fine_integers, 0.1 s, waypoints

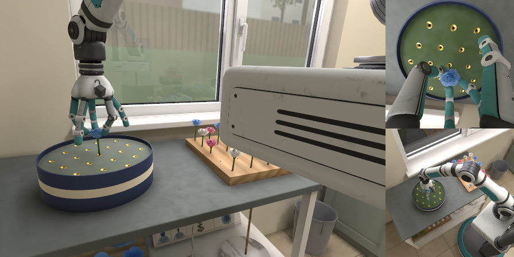R 643 211 163, 0 0 -100, 86 51 0, 39, tips 0 -26 146, 89 -29 145, 17 22 147, -17 23 146, -89 -29 145. Base. Camera 8 370 347, 76 -59 -28, -61 -79 3
64347,21137,16258,-15555,-27292,76,3868,0,-2594,14646,8889,-2888,14548,1663,2230,14691,-1695,2262,14634,-8936,-2892,14491,0,0,0

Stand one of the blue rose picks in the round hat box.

64436,21136,15841,-15553,-27290,78,2487,0,-1920,14371,8876,-2896,14555,1268,1643,14419,-1289,1878,14436,-8942,-2905,14483,-35,3,0
